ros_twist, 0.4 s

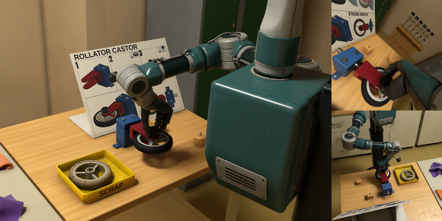R 477 -185 933, 0 0 -100, -10 -100 0, 25, tips 16 26 124, 25 66 126, 5 65 125, -10 43 56, -22 42 51. Base. Camera -225 675 1538, 55 -71 -44, -78 -63 5

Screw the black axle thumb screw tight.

twist: {linear: {x: -0.001, y: 0.000, z: 0.000}, angular: {x: 0.00, y: 0.00, z: -0.02}}
gripper: {position: 0.010}
thumb: {thumb_x: -0.005, thumb_y: -0.026, thumb_z: 0.010}
index: {index_x: 0.002, index_y: 0.014, index_z: 0.006}
middle: {middle_x: 0.003, middle_y: 0.013, middle_z: 0.007}
ring: {ring_x: 0.000, ring_y: 0.000, ring_z: 0.000}
little: {little_x: 0.000, little_y: 0.000, little_z: 0.000}
cmd_vel: {linear: {x: 0.000, y: 0.000}, angular: {z: 0.000}}
